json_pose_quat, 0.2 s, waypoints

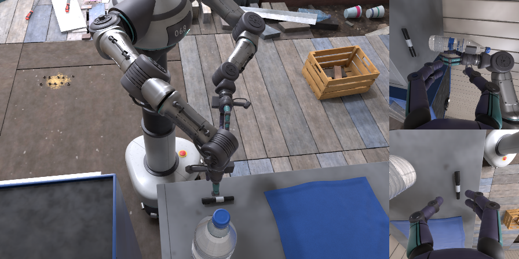R 455 -291 124, 1 -1 -100, -71 70 -1, 31, tips 0 -21 96, 8 21 97, -8 21 97. L 403 -165 179, 58 -80 -18, 10 -15 98, 32, tips 0 22 96, 8 -21 97, -8 -21 97. Camera 613 -630 872, -32 49 -81, 79 61 5
{"right": {"position": [0.455, -0.291, 0.124], "rotation": [0.002, -0.386, 0.923, -0.004], "gripper": 0.031, "thumb": [0.000, -0.021, 0.096], "index": [0.008, 0.021, 0.097], "middle": [-0.008, 0.021, 0.097]}, "left": {"position": [0.403, -0.165, 0.179], "rotation": [0.610, 0.730, 0.235, 0.200], "gripper": 0.032, "thumb": [0.000, 0.022, 0.096], "index": [0.008, -0.021, 0.097], "middle": [-0.008, -0.021, 0.097]}}

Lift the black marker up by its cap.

{"right": {"position": [0.455, -0.291, 0.101], "thumb": [0.000, -0.022, 0.096]}, "left": {"position": [0.404, -0.165, 0.156], "index": [0.008, -0.022, 0.097], "middle": [-0.008, -0.022, 0.097]}}
